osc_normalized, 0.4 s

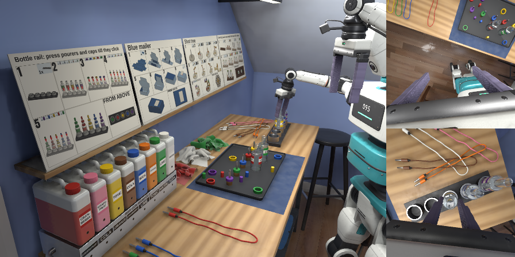R 284 -654 1016, 10 -14 -98, -81 -58 0, 44. L 331 172 1338, 0 0 -100, 0 -100 0, 128. Base. Camera 782 1085 1548, 2 -94 -34, -100 -2 0

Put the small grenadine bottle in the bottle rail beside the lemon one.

[0.006, 0.007, 0.106, 0.000, 0.000, 0.000, 0.32, 0.000, 0.000, 0.000, 0.000, 0.000, 0.000, -1.00, 0.000, 0.000, 0.000]
